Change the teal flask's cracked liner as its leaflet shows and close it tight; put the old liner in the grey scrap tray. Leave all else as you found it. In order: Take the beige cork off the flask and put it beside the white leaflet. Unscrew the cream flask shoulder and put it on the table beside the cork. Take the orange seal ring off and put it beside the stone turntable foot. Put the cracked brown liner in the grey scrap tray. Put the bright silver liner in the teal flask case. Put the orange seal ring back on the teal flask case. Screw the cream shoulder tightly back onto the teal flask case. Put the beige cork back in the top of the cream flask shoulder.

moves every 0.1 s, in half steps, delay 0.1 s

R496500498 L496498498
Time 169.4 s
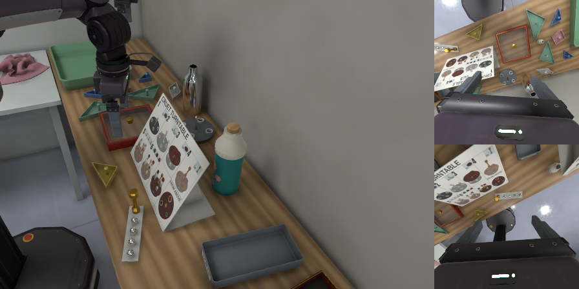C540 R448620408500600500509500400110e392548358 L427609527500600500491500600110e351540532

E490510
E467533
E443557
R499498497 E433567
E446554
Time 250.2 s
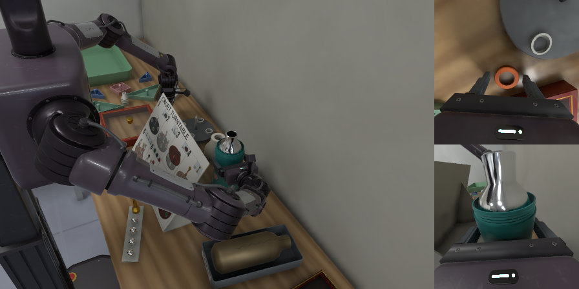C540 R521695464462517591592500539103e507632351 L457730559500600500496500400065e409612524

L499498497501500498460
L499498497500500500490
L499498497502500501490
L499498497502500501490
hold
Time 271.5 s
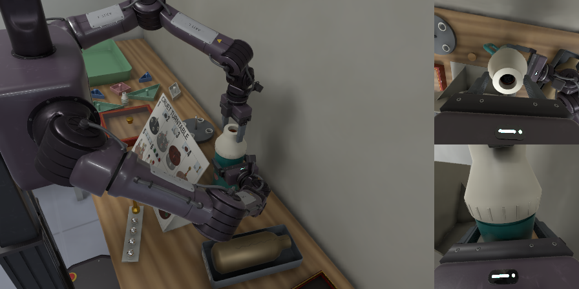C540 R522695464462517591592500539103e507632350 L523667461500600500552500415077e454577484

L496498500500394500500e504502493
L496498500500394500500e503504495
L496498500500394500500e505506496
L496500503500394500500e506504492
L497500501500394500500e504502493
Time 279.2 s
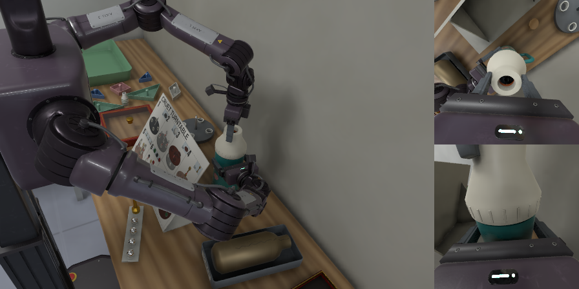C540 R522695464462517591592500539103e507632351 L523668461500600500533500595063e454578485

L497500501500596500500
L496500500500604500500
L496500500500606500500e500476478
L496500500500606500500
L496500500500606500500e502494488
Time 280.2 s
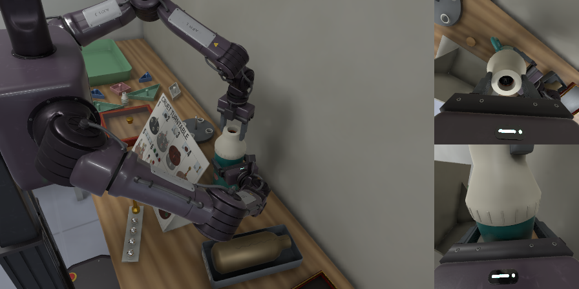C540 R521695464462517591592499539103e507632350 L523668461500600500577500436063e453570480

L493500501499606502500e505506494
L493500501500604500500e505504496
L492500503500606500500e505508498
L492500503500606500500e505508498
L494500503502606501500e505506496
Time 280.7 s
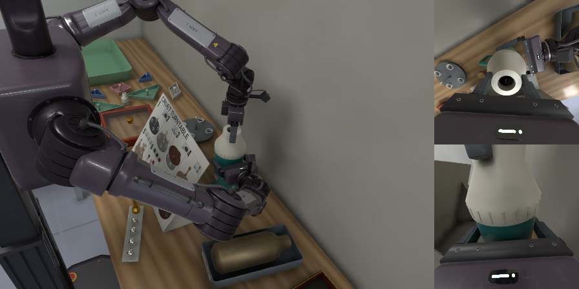C540 R521695464462517591592499539103e507632351 L523668460501600500484500401063e453570480

L494500503502606501500e505508496
L494500503502602501500e505506494
L494500503502582501500e505506496
L495500506500558500500
L495500506500532500500
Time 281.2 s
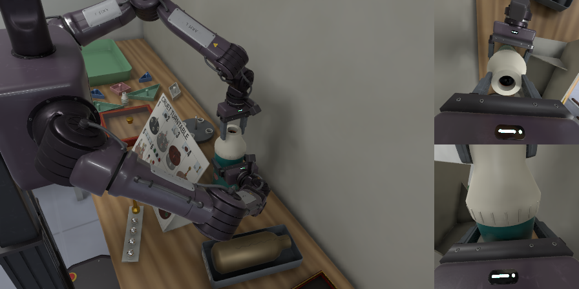C540 R521695464462517591592499539103e507632351 L523668460501600500410501456063e453570480

hold
L495500504502502501500
hold
hold
L493500505502510501500
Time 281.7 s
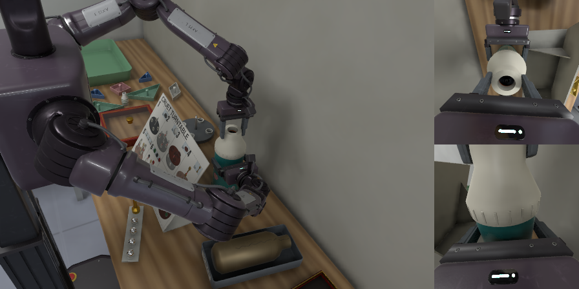C540 R521695464462517591592500538103e507632350 L523668460500600500405500469063e453569479

L493500505500520500500e504512500
L495500506502522501500e505518503
L495500504502522501500
L495500504500522500500
L494500503500524500500
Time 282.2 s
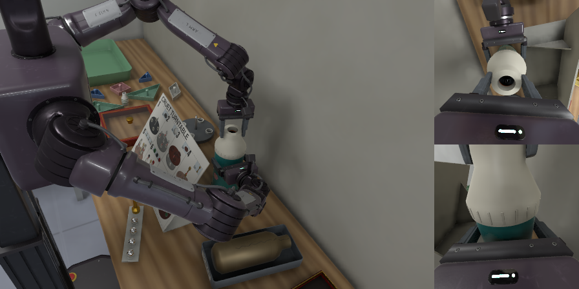C540 R522695464462517591592500538103e507632350 L523668460500600500401500483063e453570480

L495500504502524501500
R497498501500500500500 L497498501500498500500
hold
hold
hold
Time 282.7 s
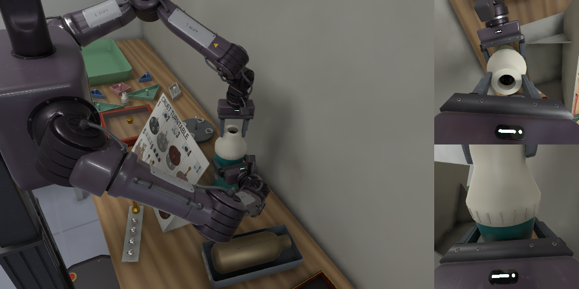C540 R522695464463516591593500538103e507632350 L523668461500600500400500491063e453570480

hold
L496498500498502499500
L496498500500508500500
L496498500501514498500
L496498500498516499500
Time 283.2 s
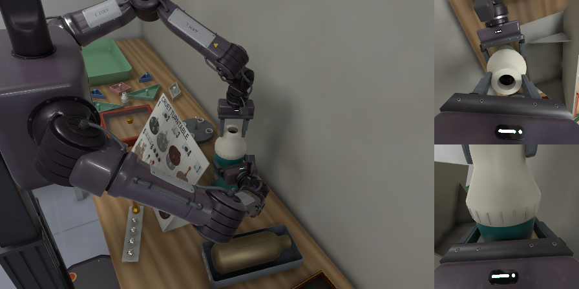C540 R522695464464516592593500537103e506632350 L523668461500600500400500493063e453570480

L496498500498514499500
L496498498501514498500
L496498500
L496498500500508500500
hold
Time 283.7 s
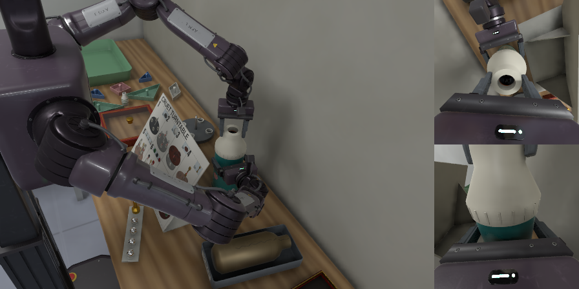C540 R522695464465516592594500535103e506632349 L523668460501600500400501501063e453569479

hold
L496498500500504500521
hold
hold
hold
R496496500498498499500
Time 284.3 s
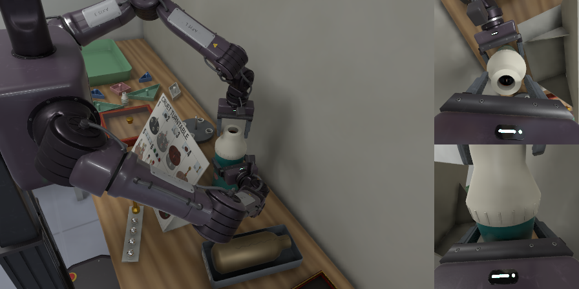C540 R522695464464517592593500537103e506632350 L523668460500600500400500503084e453569479

hold
L495492502
L495480502
L496456500
L497428501
L491430509500486500484
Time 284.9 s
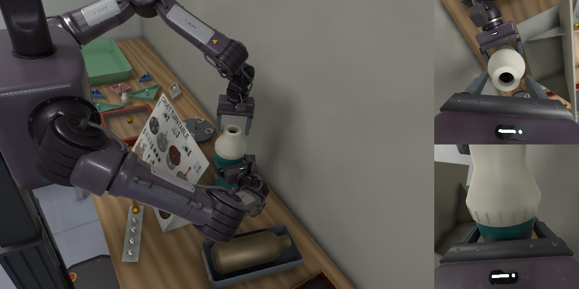C540 R522695464463517592593500537103e507632350 L523664460500600500400500504084e452566479

L477458522500464500500
L465504541500438500500
L454550557500410500500
L446578564499396502500
L445584566499394502500
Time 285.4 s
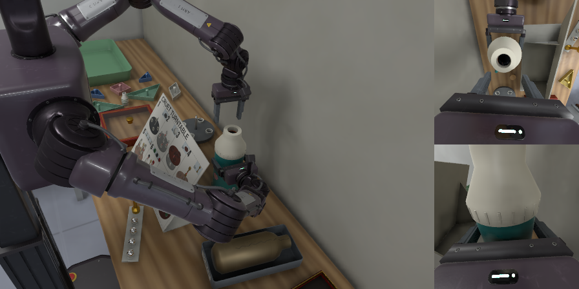C540 R522695464463517591593500537103e507632350 L517659469501600500409501458068e446565489

L445584562500392500500
L445582559501392498500
L445580559501392498500
L446580560500392500500e468560544
L454584553500408500500e478560529
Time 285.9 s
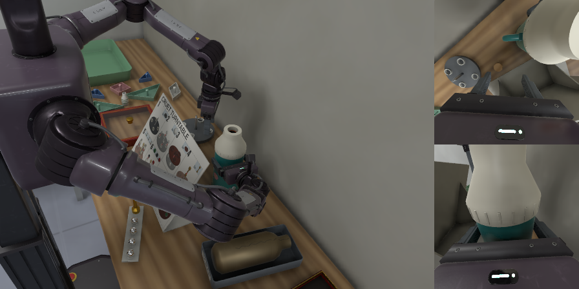C540 R522695464463517591593500537103e507632350 L504680485500600500481500402068e437583509

L466590539500434500500e489558517
L479592523500460500500
L491586509500484500500
L498570499
L499546497
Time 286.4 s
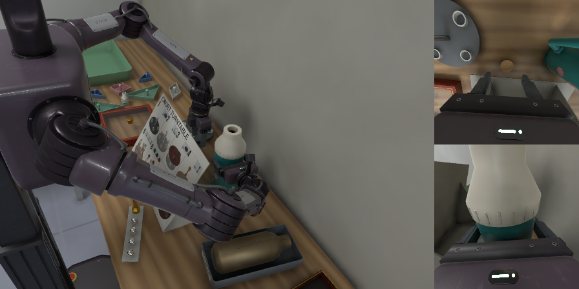C540 R522695464463517591593500537103e507632350 L495708496500600500545500411068e434598513

L498524499
L498508499501500498500
hold
hold
hold
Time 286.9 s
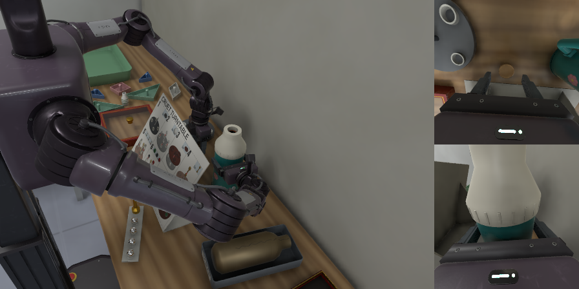C540 R522695464463517591593500537103e507632350 L495715496500600500545500411068e436602512

hold
hold
L498498499
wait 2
L498510499
L498524499500498500500
L496536500
L497540501500498500460
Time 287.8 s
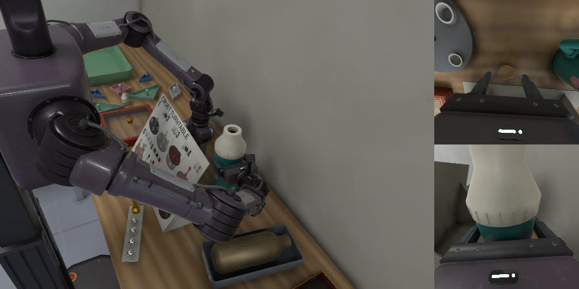C540 R522695464463517591593500537103e507632350 L495718496500600500545500411068e436604511

L498534499500498500460
L496524498501500498460
L496510498501500498460
L496502500500500500460
L498498499500500500490
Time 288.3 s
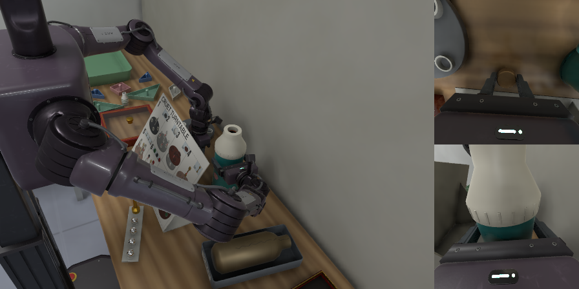C540 R522695464463517591593500537103e507632350 L495726496500600500546500411041e438609509

L498498499500500500490
L498498499500500500490
hold
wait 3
L497486501
L497470501
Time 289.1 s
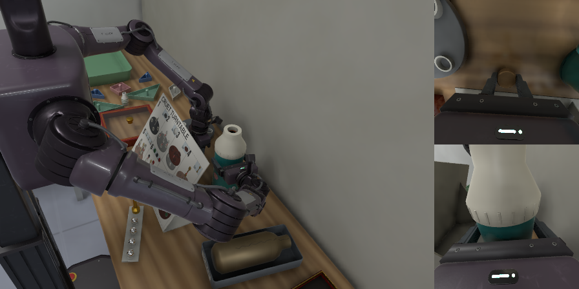C540 R522695464463517591593500537103e507632350 L495726496500600500546500411040e438609509

L498440499
L497412496
L496400500e488440514
L496398500
L496398498
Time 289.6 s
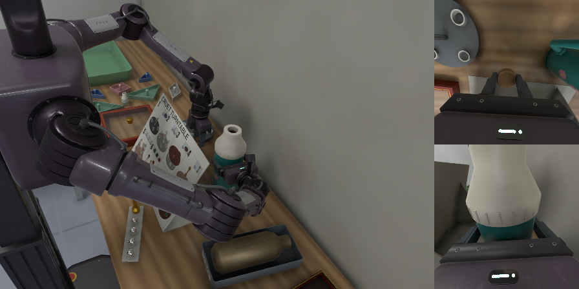C540 R522695464463517591593500537103e507632350 L495705496500600500546500411040e434598513

L498398499
L498398499
L497400496
L500404491500500500500e495452493
L506412489e503442481
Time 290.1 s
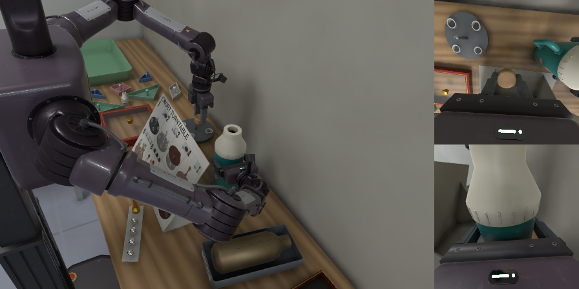C540 R522695464463517591593500537103e507632350 L495677495500600500546500411040e428584516

L515422481e515442472
L522432471e524448463
L530444459e533462458
L537456450e541476456
L545468440e550476443
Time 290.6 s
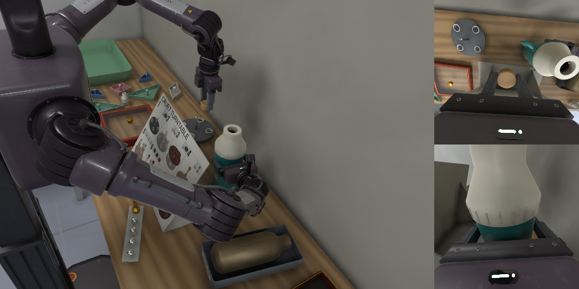C540 R522695464463517591593500537103e507632350 L501658488500600500546500411040e431569509

L551480432e556482435
L558486424e561498430
L559490420
L555494425
L547496436
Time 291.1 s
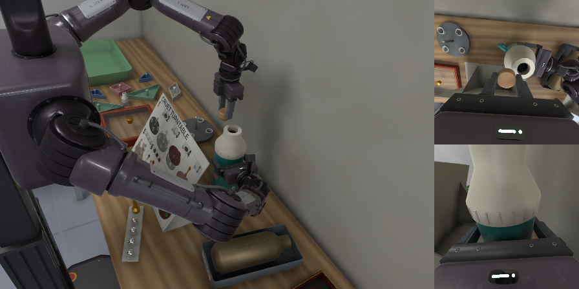C540 R522695464463517591593500537103e507632350 L516654470500600500546500411040e445566491

L527508462
L506518489
L496512503
hold
L495500502
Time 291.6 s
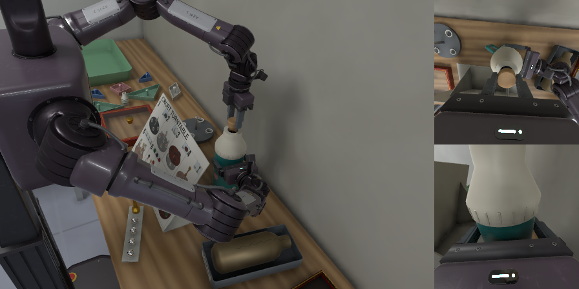C540 R522695464463517591593500537103e507632350 L523656461500600500546500411040e452569482

hold
hold
hold
L495498502
L494498503
hold
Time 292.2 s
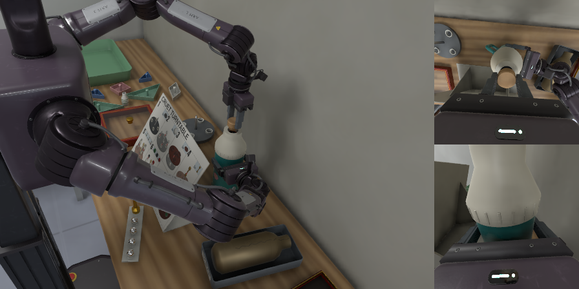C540 R522695464463517591593500537103e507632350 L523656461500600500546500411040e452569482

hold
hold
L496500500
L496502498
L499504497
L498506499
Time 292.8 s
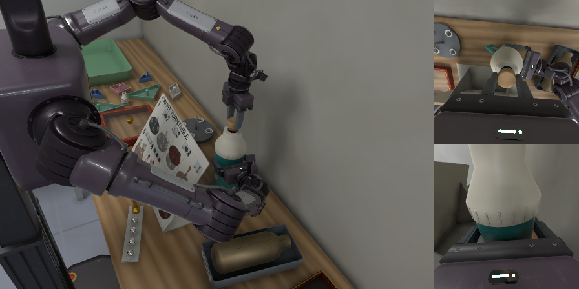C540 R522695464463517591593500537103e507632350 L523656461500600500546500411040e452569482

L496508500
L496510500
L496508500
L495508502
L495508502
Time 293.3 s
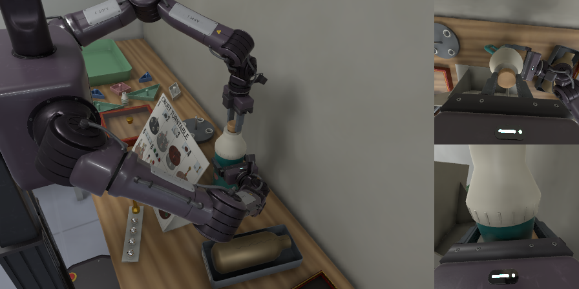C540 R522695464463517591593500537103e507632350 L523659461500600500546500411040e453571482

L496508500
L496508500
L496508500
L496508500
L496512500
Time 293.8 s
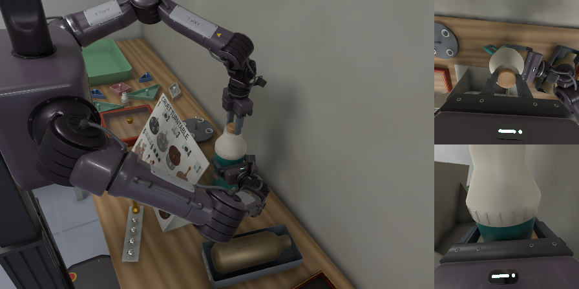C540 R522695464463517591593500537103e507632350 L523661461500600500546500411040e453572482

L496514500
R497498501500500500500 L497498501
hold
hold
L496500500
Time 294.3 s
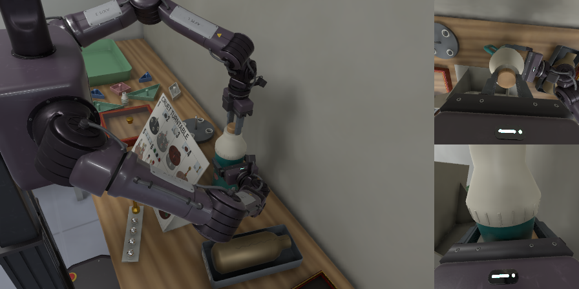C540 R522695464463517591593500537103e507632350 L523661461500600500546500411040e453572482

hold
hold
R497498501500500500514 L496500500500498500528
hold
L495500502498500499500
hold
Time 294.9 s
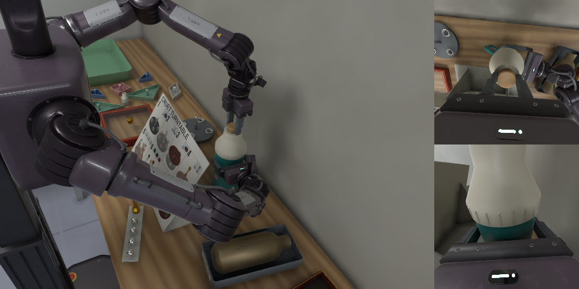C540 R522695464463517591593500537103e507632350 L523661461500600500547500412043e453572482

hold
hold
R497498496 L497496501
R501494489 L497486501
R506486480 L496474500
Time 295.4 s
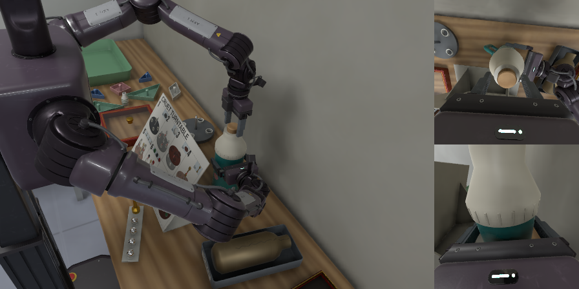C540 R522695464463517591593500537110e507632350 L523662461500600500547500412068e453572483

R509478469 L491456500
R513472457 L488440501e489466490
R516468452 L474432502e478452495
R518464453 L459432506e466446505
R520456449 L453434507e462446507
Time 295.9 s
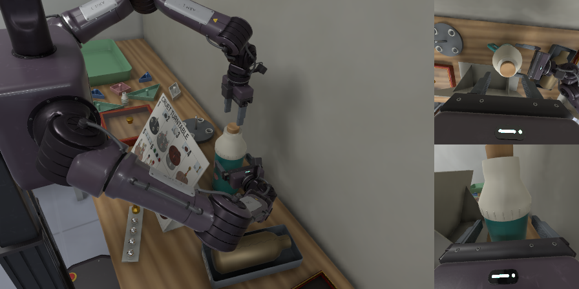C540 R525691456463517592593500537110e508627341 L522650461500600500547499412068e449564483

R520446445 L455438508e464454508
R520444445 L462454507e473470504
R519448447 L476472503e483482498
R515458458 L487486502
R510472476
